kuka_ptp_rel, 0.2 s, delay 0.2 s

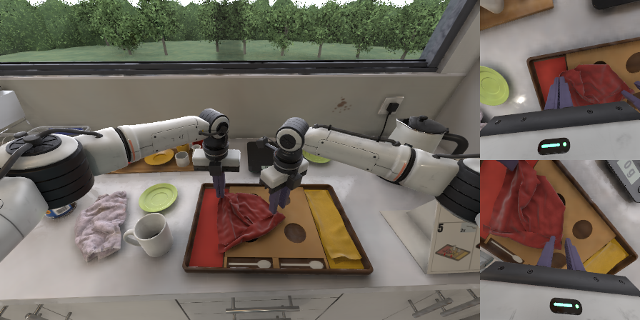R joints 78 30 -83 86 79 -89 25, 511 -139 53, 1 1 -100, 52 -86 0, 26. L joints 87 5 -99 53 -87 80 -137, 576 38 51, 2 0 -100, -9 -100 0, 2. Torso joints 400. Base. Head -3 39. Camera 155 -5 530, 78 -4 -63, -5 -100 0

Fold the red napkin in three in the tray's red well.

R: PTP_REL {A1 -0.54, A2 -0.07, A3 -0.19, A4 -0.48, A5 -0.42, A6 0.55, A7 -0.36}
L: PTP_REL {A1 -0.02, A2 0.00, A3 0.01, A4 -0.05, A5 0.01, A6 -0.01, A7 -0.05}
L: GRIP(0.0)
